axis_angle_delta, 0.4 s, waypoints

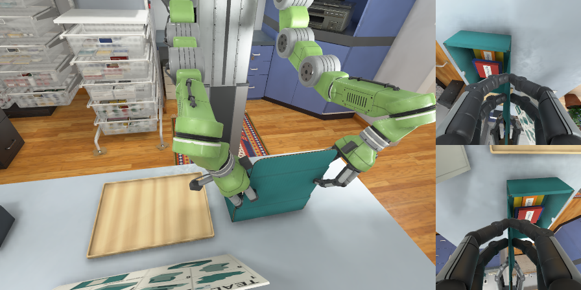R 635 -77 1049, -13 49 -86, -99 -7 10, 0, tips 18 -3 146, 18 7 146, -18 11 144, -18 -6 143. L 620 133 1051, -5 -50 -86, 99 8 -10, 0, tips 18 5 146, 18 -5 146, -18 -8 143, -18 9 143. Base. Camera 955 -227 1500, -74 16 -65, 17 98 5

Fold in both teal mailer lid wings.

right position: -0.2 0.0 0.0; rotation: -0.04 0.12 0.99 0.5; gripper: 0.7; thumb: 0.0 -0.9 0.1; index: 0.0 0.5 0.1; middle: 0.0 0.0 0.4; ring: 0.0 -0.6 0.3
left position: -0.5 0.2 0.0; gripper: 0.7; thumb: 0.0 0.6 0.0; index: 0.0 -0.7 0.0; middle: 0.0 -0.3 0.3; ring: 0.0 0.3 0.3
base: 0.0 0.0 0.0
